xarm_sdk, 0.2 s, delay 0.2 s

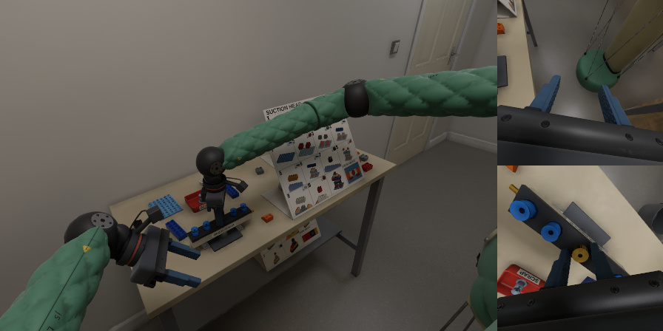R 751 206 90, 0 0 -100, -77 64 0, 32. L 559 389 189, -37 -67 -64, -87 49 0, 60. Base. Camera 183 506 660, 68 -52 -52, -63 -77 -6
right.set_servo_cartesian([750.7, 206.0, 89.9, -179.8, 0.1, -129.5])
right.set_gripper_position(249)
left.set_servo_cartesian([559.1, 388.8, 188.7, -180.0, -50.0, -119.3])
left.set_gripper_position(465)
base.move(0.0, 0.0, 0.0)

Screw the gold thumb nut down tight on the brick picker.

right.set_servo_cartesian([750.8, 206.0, 89.1, -179.8, 0.0, -129.5])
right.set_gripper_position(7)
left.set_servo_cartesian([559.1, 388.6, 188.8, -179.9, -50.1, -119.3])
